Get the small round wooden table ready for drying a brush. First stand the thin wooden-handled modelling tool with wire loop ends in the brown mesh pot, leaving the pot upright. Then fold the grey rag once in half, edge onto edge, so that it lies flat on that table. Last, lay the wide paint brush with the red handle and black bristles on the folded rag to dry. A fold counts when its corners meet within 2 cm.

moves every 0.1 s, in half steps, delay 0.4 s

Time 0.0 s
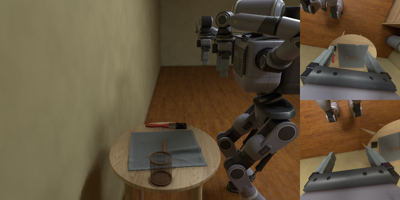C520 R574573585501600500490500401094e585532655 L574566500500600500489500401094e632523460

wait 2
L494502500501498502500
L488504499503496505500
L480508498504494509500
L470510497505492512500
L461512497508490517500e499510496
L454514495509488519500e500512494
L446514493510488522500e498518491
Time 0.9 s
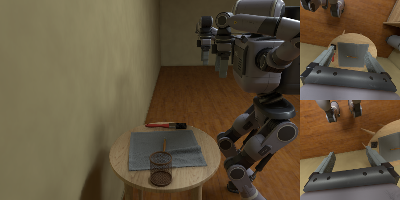C520 R574573585501600500490500401094e585532655 L572566500497600501491501400094e632524460

L438514490511486526500e497522489
L431514486512484529500e500524487
L426512483513482533500e500526487
L419510478515482536500e500530487
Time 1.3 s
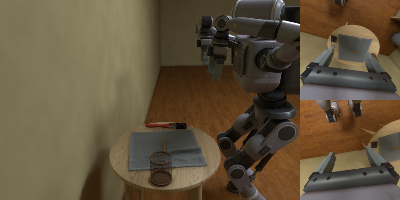C520 R574573585501600500490500401094e585532655 L563569499485599507498506400094e632526459

L414506475515482540500e498534487
L411502468515480542500e498538487
L410496459514480546500e500542485
L409492448513480550500e500546485
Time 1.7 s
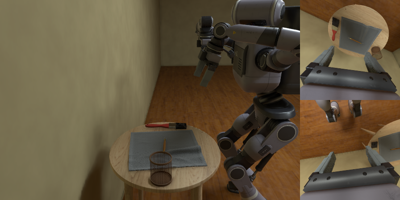C520 R574573585501600500490500401094e585532655 L547572496462592513508517402094e632531456

L408486436512482553500e502550486
L413482427507484554500
L420478423501486554500
L432478426495490555500e490558493
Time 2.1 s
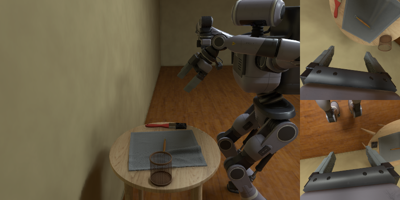C520 R574573585501600500489500401094e585532655 L528572488433573515514532406094e631539453

L441482437489496551500e485556496
L447488451484500547500e481550501
L453496470479506542500e477552502
Re500500500 L457504496477514537500e469550506
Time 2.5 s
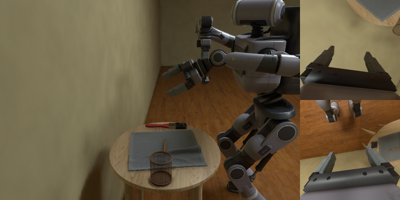C520 R574573585501600500490500401094e585532655 L510568473409541509510541409094e630550451

L460514522474520532500
L461520549469528528500
L467536570465536521500e456532516
L475544586464542517500e451528519
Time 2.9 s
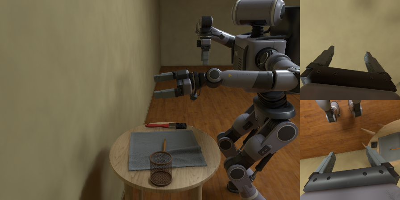C520 R574573585501600500490500401094e585532655 L499566464401510508495531405094e626561451

L483562601460546509500e452522521
L491568608457548504500
L502580609455550497500
L511588599452550492500
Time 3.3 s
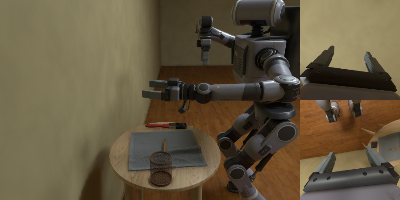C520 R574573585501600500489500401094e585532655 L492571475405495531469505405094e617570453

L519592585451550488500
L526596568449548483500
L531594544445544480500
L533588522444540477500
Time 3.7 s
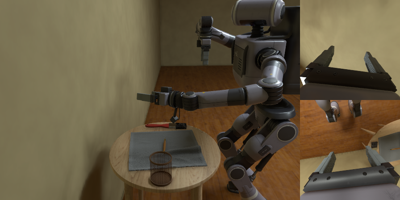C520 R574573585501600500490500401094e585532655 L491587498422508562438477425094e606573459

L534582499445536476500
L531570478445530476500
L528556460445524476500
L524540447444518477500e470468525
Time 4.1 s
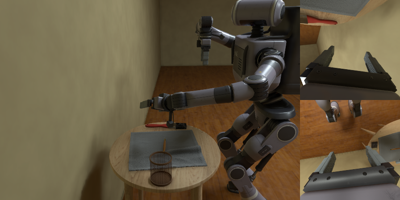C520 R574573585501600500490500401094e585532655 L497608511450544575414464464094e596572465

L520526437446512478500e474462524
L518512432452508480500
L515502434455506483500
L513494435459504484500
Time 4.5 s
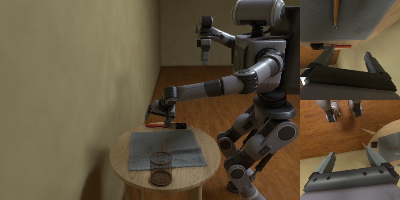C520 R574573585501600500490500401094e585532655 L503622506476578557404473496094e588567471

L511486441464500487500
L509482448470500489500
L507482456474500490500
L503484468479498494500
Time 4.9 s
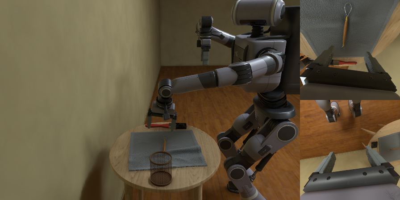C520 R574573585501600500490500401094e585532655 L507625492491596526401488510094e583561475

L504490478487498496500
L503494488492500498500
hold
hold
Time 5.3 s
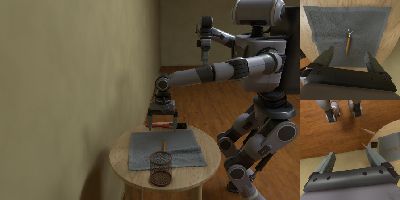C520 R574573585501600500490500401094e585532655 L509621481499600505401498511094e581557479

hold
R500506500e500506500 L500506500e500506500
R500518500e500520500 L500520500e500518500
R500534500e500534500 L500536500e500534500
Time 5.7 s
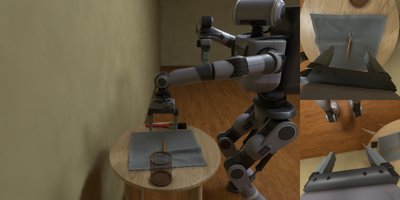C520 R574573585501600500490500401094e585532655 L509620479500600500401500511094e580555479

R500548500e499544502 L498548499e500544500
R500552500e498546501 L500550500e500546500
R500542500e500542500 L500542500e500540500
R500540500e500540500 L500540500e500540500
R500538500e500538500 L500538500e500538500
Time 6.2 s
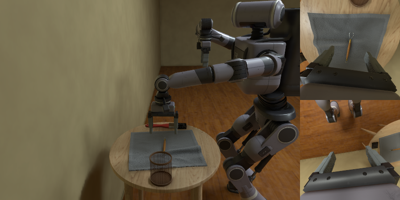C520 R574577585501600500490500401094e585536655 L509624479500600500401500511094e580559479

R500528500e502532499 L500528500e501532498
Re502518499 Le502518499
hold
hold
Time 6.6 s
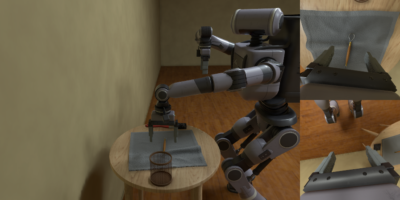C520 R574587585501600500489500401094e584545655 L509634479500600500401500511094e580569479

hold
hold
L500502500500500500460
L501506498500500500460
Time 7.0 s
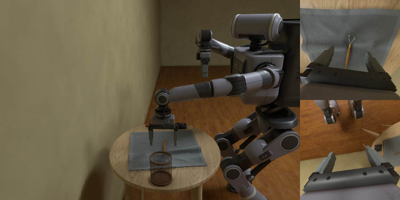C520 R574590585501600500490500401094e585550655 L509638479500600500401500511094e580573479

L501510498500498500460
L501512498
L502510499500500500478
L502510499
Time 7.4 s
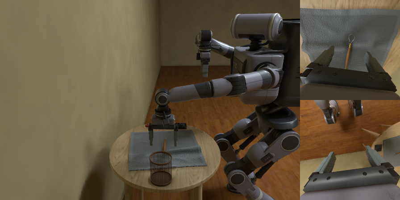C520 R574590585501600500490500401094e585550655 L509638479500600500401500511094e580573479

L501510498
L501512498
L500510500502498501500
L501512498
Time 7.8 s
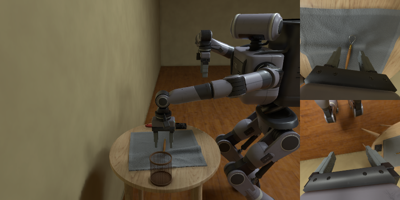C520 R574590585501600500490500401094e585550655 L509640478500600500401500510046e580574479

L501512498500500500500
L500512500
L499510502
L500512500
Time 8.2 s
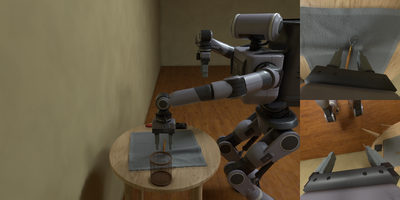C520 R574590585501600500490500401094e585550655 L509643478500600501400500509046e580575479

L500512500
L500512500
L500510500
L500512500
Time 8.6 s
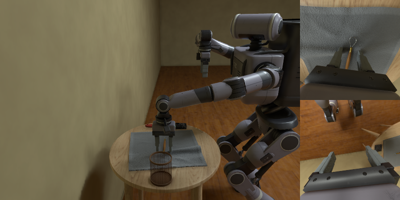C520 R574590585501600500490500401094e585550655 L509645478500600500400500510046e580576479

L500512500
L500500500
hold
hold
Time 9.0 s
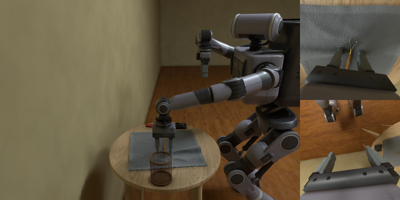C520 R574590585501600500490500401094e585550655 L509647478500600500400500510046e580578479

hold
hold
hold
L500500500
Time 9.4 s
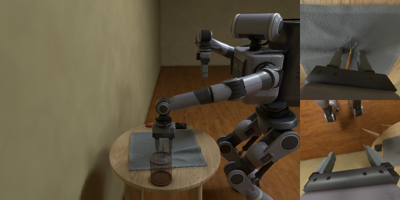C520 R574590585501600500490500401094e585550655 L510647478500600500400500510046e580578479

L500498500500500500490
L500498500500500500490
L500498500500500500490
hold
L500500500
L500500500500500500490
L500500500500500500490
L500500500500500500490
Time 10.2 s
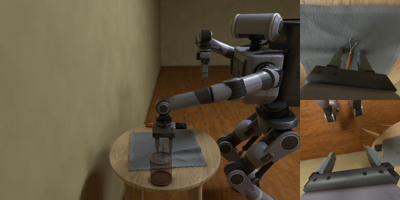C520 R574590585501600500490500401094e585550655 L510647478500600500400500510046e580577479

L500500500500500500490
L500500500500500500490
L500500500500500500490
L500500500500500500490
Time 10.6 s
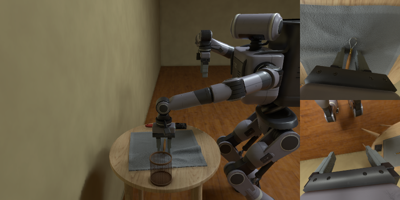C520 R574590585501600500490500401094e585550655 L510647478500600500400500510026e580577479

hold
L500500500500500500492
L500500500500500500492
L500500500500500500495
L500500500500500500495
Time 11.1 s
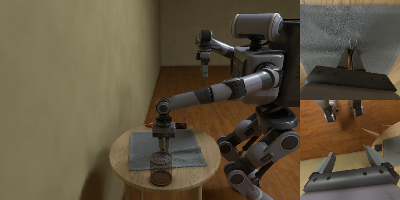C520 R574590585501600500490500401094e585550655 L510647478500600500400500510016e580577479

L500500500500500500495
hold
hold
hold
L500492500
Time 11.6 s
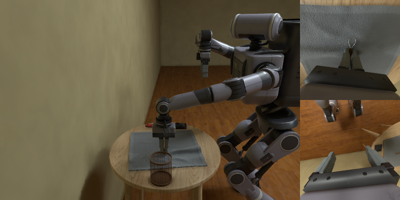C520 R574590585501600500490500401094e585550655 L510647478500600500400500510010e580577479

L500478500
L500458500
L500448500
L500462500
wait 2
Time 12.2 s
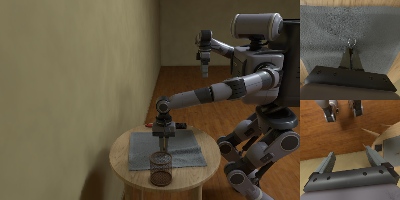C520 R574590585501600500490500401094e585550655 L510645478500600500400500510010e580576479

hold
R501500502 L499488496496502501500
R503500505 L498474487491504502500
R504500507 L496452472482508503500
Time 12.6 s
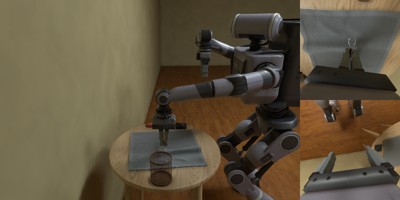C520 R574590585501600500490500401094e585550655 L510637478500600500400500510010e581573478

R507500512 L493434458476512503500
R510500517 L490420447467516505500
R511500520 L487414438460520509500
R512500522 L485414431455524512500
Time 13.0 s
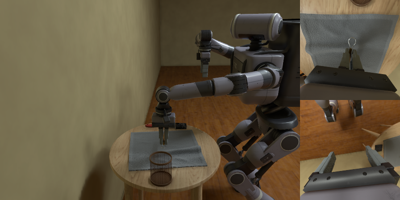C520 R574590586501600500489500401094e585550655 L509634476499600496401500512010e581572478

R514500523 L484416427454524514500
R514500525 L482426426454524516500
R513500527 L481436428455524518500
R514500525 L481448430456524521500
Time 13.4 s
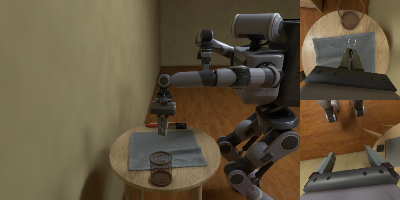C520 R576590590501600500489500401094e585550659 L507617464491595471403499525010e583564478

R514500525 L481458430458524523500
R512500522 L481464430458524523500e541522460
R511500520 L481468436460524524500e541534460
R510500517 L481470442462524524500
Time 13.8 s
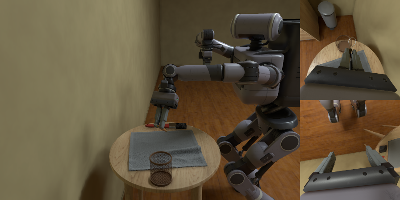C520 R579590595501600500489500401094e586550665 L503602448472578444410498543010e589559473

R506500514 L485472450467520522500
R505500510 L490480464477514514500
R503500505 L494488477485508508500
R501500502 L497494489493504504500
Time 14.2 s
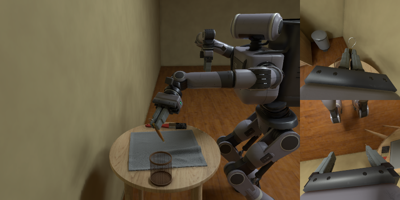C520 R582590600501600500489500401094e587551669 L499594433449551431419498559010e597563465

hold
hold
hold
L502512501
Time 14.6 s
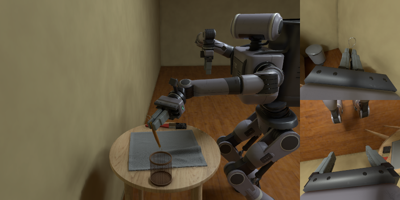C520 R583590602501600500489500401094e588551672 L497590426438535429425500566010e602566461

L501528502
L503546505
L505560506
L505564506499500502500
L505564506
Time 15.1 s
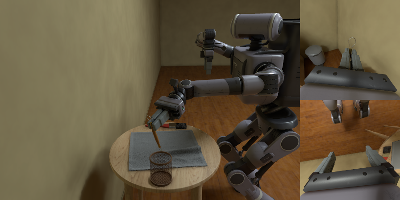C520 R583590602501600500489500401094e588551672 L497590426438534430425500566010e602567460

L504562507
L504560507e493512504
L501548504502502501500e493506504
L501534502e495504503
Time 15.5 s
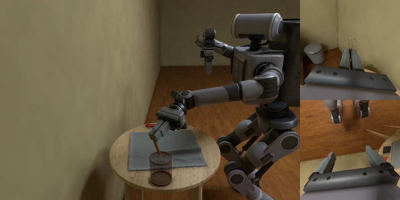C520 R583590602501600500489500401094e588551672 L498602427438534429425500566010e602570460

L502522501
L500514500500500500518
hold
hold
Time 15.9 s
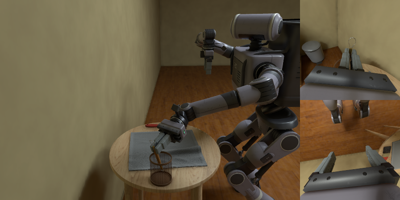C520 R583590602501600500489500401094e588551672 L498615428437534430425499566010e601573461

hold
L500500500
hold
hold
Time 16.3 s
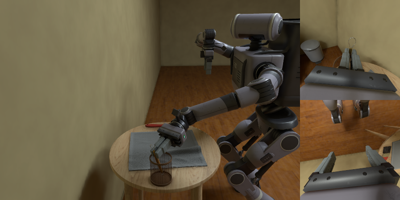C520 R583591602501600500489500401094e588551672 L498618428437534430425499566018e600574461

L505496506
L511492512
L519484520
L527478529501500498500
L536480535502502494500
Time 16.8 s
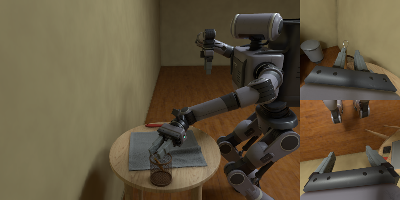C520 R583590602501600500489500401094e588551672 L499618428437534430425499566028e600574461

L541486537506506487503
L547500532511514476500
L552512530516520465505
L557522527521524458500
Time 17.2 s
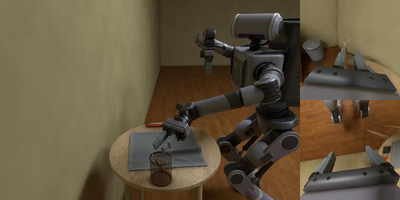C520 R583590602501600500489500401094e588551672 L503614434437535430426500567028e604573459

L559530526522528452507
L561534526523530448500
L565536527525530449500
L567540526525530449500
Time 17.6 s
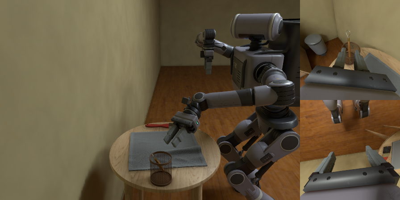C520 R583590602501600500489500401094e588551672 L514615441439553442435507575031e615574454

L568544524523530448500
L568548524523530448500
L567548526523530448500
L562544524522528454500
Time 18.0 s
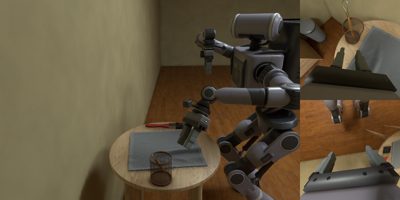C520 R583590602501600500489500401094e588551672 L528622447453581466457513590035e624577451

L555538520520524460500
L542528514515516471500
L525516507508510481500
L512506503503506490500
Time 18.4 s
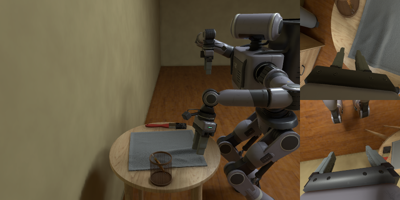C520 R583590602501600500489500401094e588551672 L542632452482598490484508598035e624577451

hold
hold
hold
L494508498
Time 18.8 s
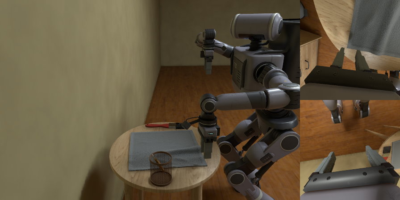C520 R583590602501600500489500401094e588551672 L550637455500600500496500600035e622577452

L487518496
L476530495
L472536496499502502500
L478534498
L486528498
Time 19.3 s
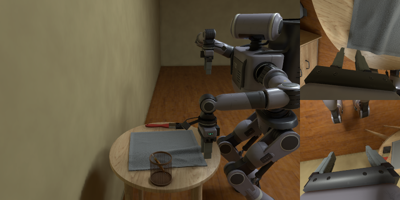C520 R583590602501600500489500401094e588551672 L550637455501600500496500600035e621576452

L494520498
L498512499
L500506500
hold
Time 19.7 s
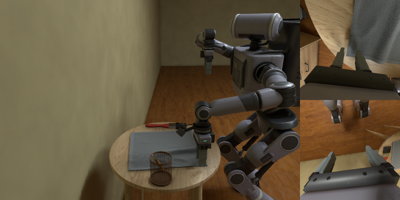C520 R583590602501600500489500401094e588551672 L545644454500600500497500600035e615575454

hold
hold
hold
L500504500
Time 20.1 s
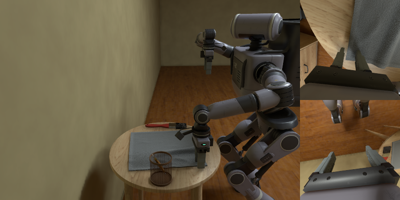C520 R583590602501600500489500401094e588551672 L544647454500600500497500600035e614576454

L500506500
L500506500500500500465
hold
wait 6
L501496504498500499500
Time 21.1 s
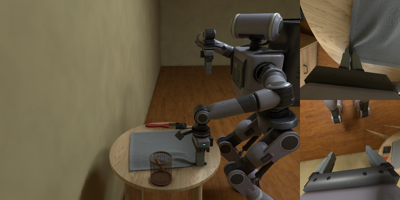C520 R583591602501600500489500401094e588551672 L544647454499600500497500600005e614576454

L500484513496500499500
L499464525492500500500
L500446537490500499500
L499440546487500500500
L498442551485500500500
